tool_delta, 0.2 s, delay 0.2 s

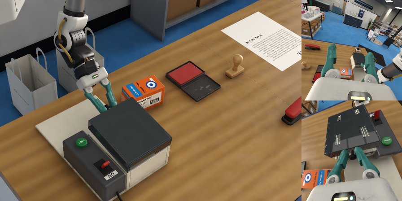R -52 827 817, 53 59 -61, -76 2 -65, 15. L 24 539 1108, 49 7 -87, -87 -5 -50, 72. Camera 951, 5 70 71, 100 -7 0

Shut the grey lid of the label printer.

R484500508499494499489 L500499501500500500500
